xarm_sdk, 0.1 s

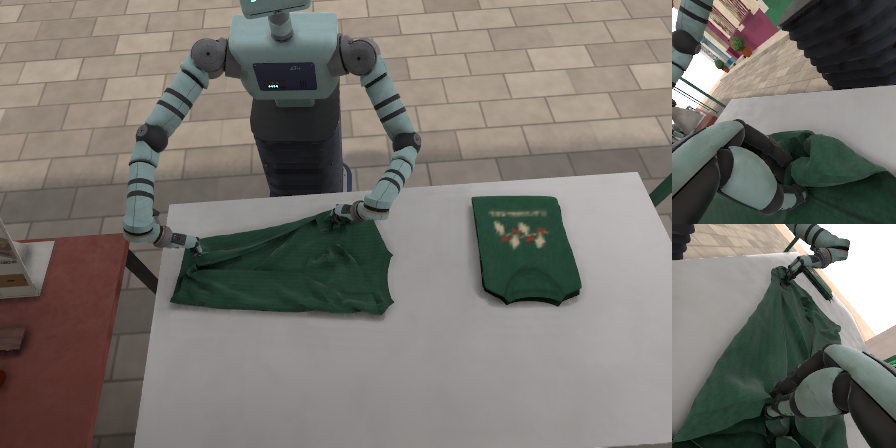R 605 -274 48, 0 7 -100, 5 100 7, 0, tips 12 34 106, 17 44 106, 2 40 106. L 485 177 25, -3 -7 -100, 36 93 -8, 13, tips 13 -26 105, 18 -51 106, 4 -52 106. Base. Camera 1216 211 1284, -50 -4 -87, -2 100 -4
right.set_servo_cartesian([604.5, -273.7, 48.3, 176.0, -0.3, 177.2])
right.set_gripper_position(0)
right.move_thumb(12.0, 34.5, 105.8)
right.move_index(17.3, 43.7, 105.9)
right.move_middle(1.8, 39.6, 105.9)
left.set_servo_cartesian([484.7, 176.6, 25.0, -175.5, 0.0, 159.1])
left.set_gripper_position(142)
left.move_thumb(12.7, -25.6, 104.9)
left.move_index(18.2, -51.0, 105.9)
left.move_middle(3.6, -52.4, 105.9)
base.move(0.0, 0.0, 0.0)

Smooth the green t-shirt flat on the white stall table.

right.move_thumb(15.4, 62.1, 94.1)
right.move_index(16.1, 26.1, 97.8)
right.move_middle(4.6, 30.8, 100.7)
left.set_servo_cartesian([484.8, 176.3, 24.4, -175.5, 0.0, 159.1])
left.set_gripper_position(32)
left.move_thumb(12.7, -31.6, 103.9)
left.move_index(18.2, -43.9, 104.9)
left.move_middle(3.6, -46.4, 104.9)
base.move(-0.1, 0.0, 0.0)
